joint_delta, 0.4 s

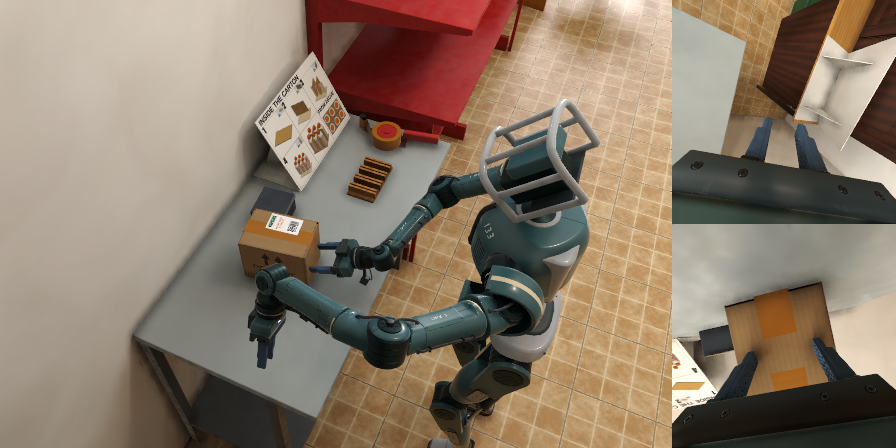R joints 49 7 -82 82 -21 -67 -94, 579 54 946, 93 11 -34, -11 99 0, 77. L joints 120 49 -129 75 -95 94 -156, 517 485 1132, -6 50 -87, -8 86 50, 32. Torso joints 480. Base. Camera 102 1013 2432, 25 -58 -78, -92 -38 -1

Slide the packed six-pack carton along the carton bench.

R521465515411510537506499 L499499500498500500499500 B500500500
